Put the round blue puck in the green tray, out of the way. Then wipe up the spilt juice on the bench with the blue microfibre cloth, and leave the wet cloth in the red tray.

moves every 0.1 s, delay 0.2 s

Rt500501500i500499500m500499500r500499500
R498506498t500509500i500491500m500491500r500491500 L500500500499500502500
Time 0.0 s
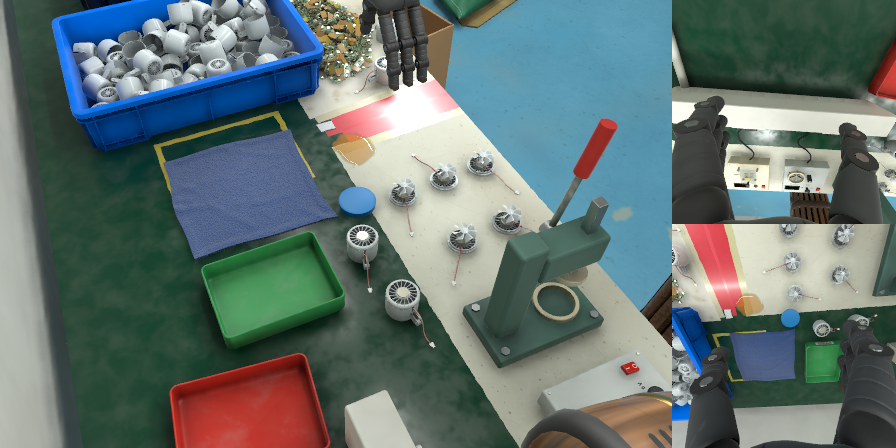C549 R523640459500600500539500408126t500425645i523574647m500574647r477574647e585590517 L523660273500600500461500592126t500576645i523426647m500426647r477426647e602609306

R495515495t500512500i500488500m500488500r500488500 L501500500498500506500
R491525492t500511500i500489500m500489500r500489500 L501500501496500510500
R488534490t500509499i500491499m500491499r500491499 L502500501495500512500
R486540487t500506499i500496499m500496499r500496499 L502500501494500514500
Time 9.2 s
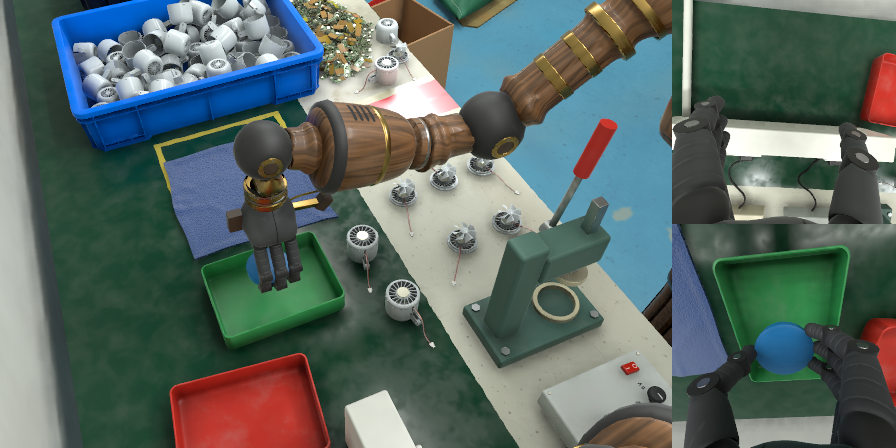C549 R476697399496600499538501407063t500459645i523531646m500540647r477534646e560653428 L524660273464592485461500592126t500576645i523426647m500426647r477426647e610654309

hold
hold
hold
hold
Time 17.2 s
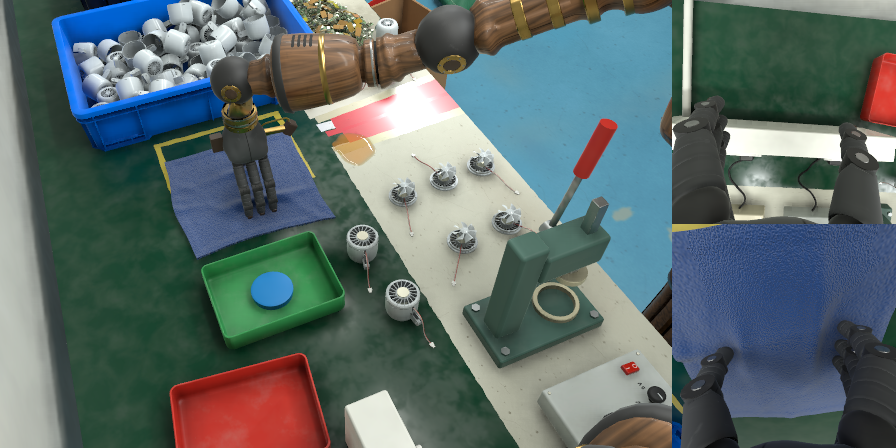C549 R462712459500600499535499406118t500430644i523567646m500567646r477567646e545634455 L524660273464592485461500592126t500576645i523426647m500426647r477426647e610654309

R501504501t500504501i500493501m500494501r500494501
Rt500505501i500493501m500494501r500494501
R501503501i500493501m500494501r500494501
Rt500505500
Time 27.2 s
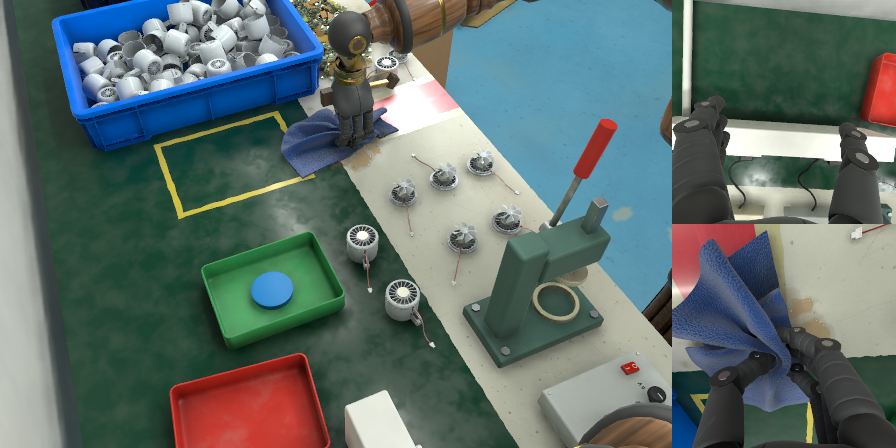C549 R510710486500600500539500408005t500485644i523496643m500508647r477495644e590638512 L524660273464592485461500592126t500576645i523426647m500426647r477426647e610654309

R515501475
R517501489
R517501504 L501500500
R510501518
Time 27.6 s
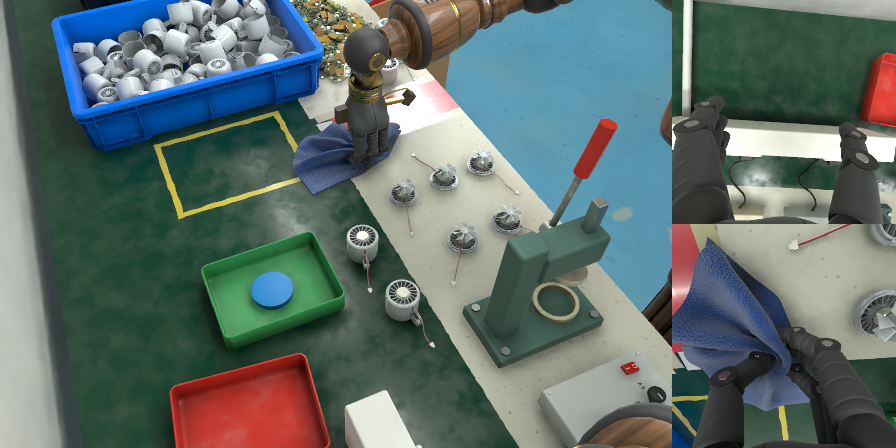C549 R517710474500600500539500408005t500485644i523496643m500508647r477495644e593642510 L524660273464592485461500592126t500576645i523426647m500426647r477426647e610654309

R502502528
R494502533
R490501534
R488501534
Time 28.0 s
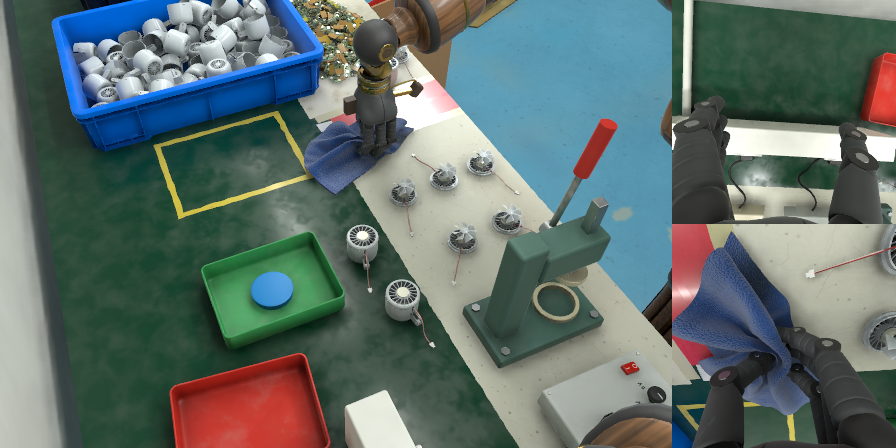C549 R520710481500600500539500408005t500485644i523496643m500508647r477495644e595632517 L524660273464592485461500592126t500576645i523426647m500426647r477426647e610654309

R488499531
R488491519499501500500
R487482507498501501500
R483470496497500502500
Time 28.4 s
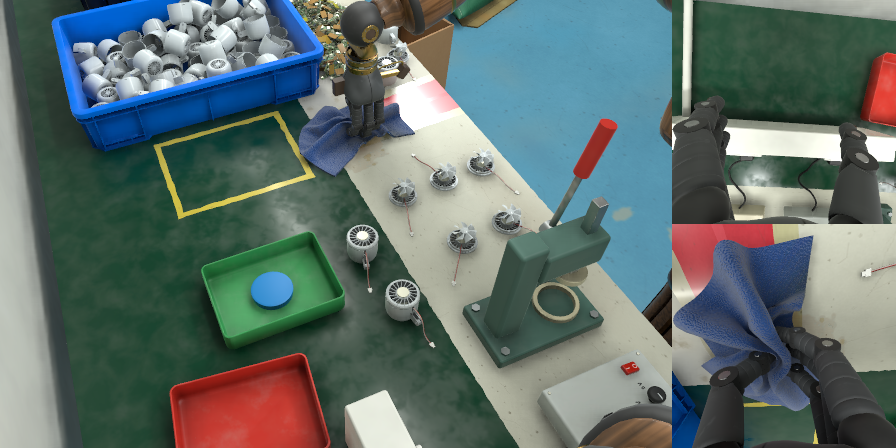C549 R515710495501600500539499408005t500485644i523496643m500508647r477495644e592625520 L524660273464592485461500592126t500576645i523426647m500426647r477426647e610654309

R479460488495500502500
R478455484494501502500
R478455483494501502500
R478457480494501502500
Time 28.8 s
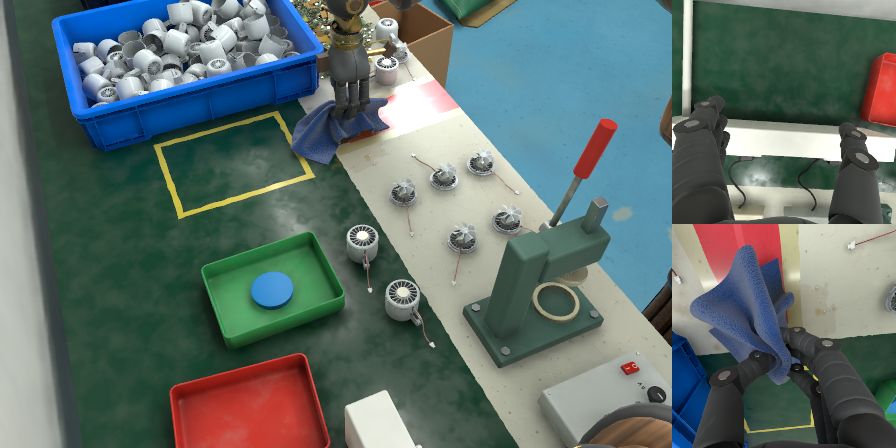C549 R508697494499600494538495408005t500485644i523496643m500508647r477496644e588618521 L524660273464592485461500592126t500576645i523426647m500426647r477426647e610654309

R478460474493501502500
R480466466493501503500
R482472460493501503500
R485479455493501502500
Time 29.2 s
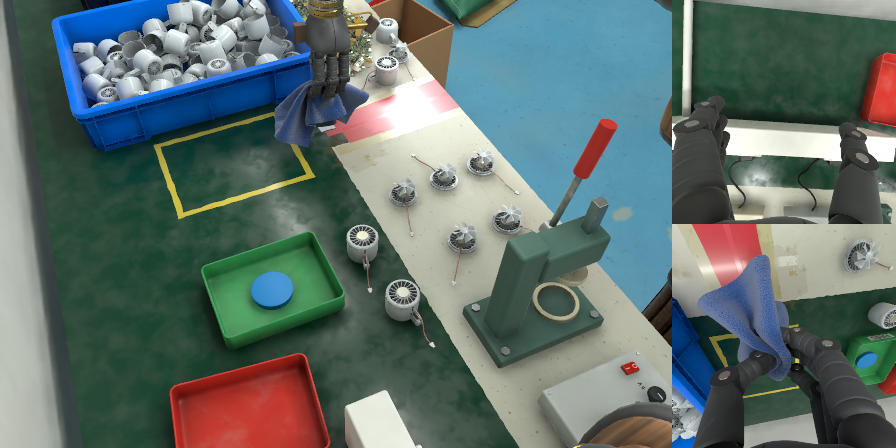C549 R496676482495598483537486408005t500486644i523496643m500509647r477496644e582619518 L524660273464592485461500592126t500576645i523426647m500426647r477426647e610654309

R488486451494501502500
R490492449494501502500
R492496448494501503500
R493498448494501503500
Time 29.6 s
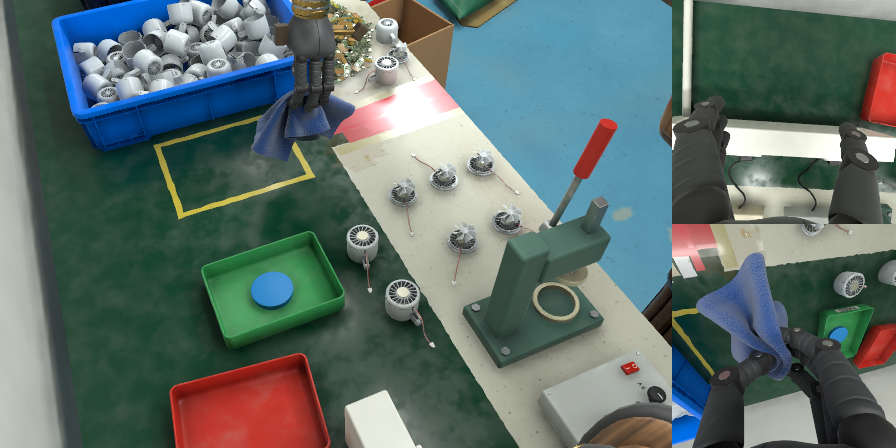C549 R490668462492596474536478409005t500486644i523496643m500509648r477496644e574633506 L524660273464592485461500592126t500576645i523426647m500426647r477426647e610654309

R494498448494501502500
R493497447494502502500
R493497448494501503500 L501499500
R493497448494501503500
